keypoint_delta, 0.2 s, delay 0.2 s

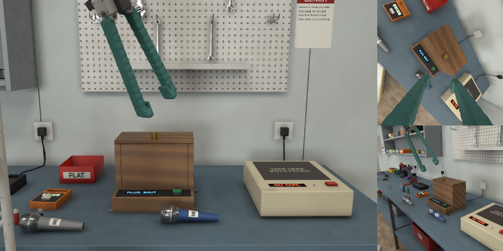R -92 109 975, 34 89 29, 61 -45 65, 76. Camera 471, 0 18 98, 100 0 0

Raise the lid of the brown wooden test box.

R512526543454482560457527482
